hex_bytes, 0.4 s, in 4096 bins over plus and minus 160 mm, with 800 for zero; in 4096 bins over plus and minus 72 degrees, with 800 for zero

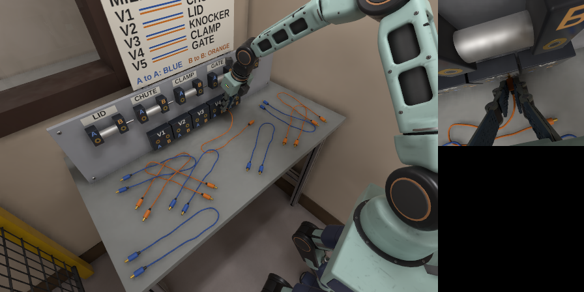R 10 547 749, -26 92 30, 76 0 65, 12. Camera 1420, -3 72 69, 100 4 0

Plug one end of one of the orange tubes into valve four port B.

81980181E800800800FFF
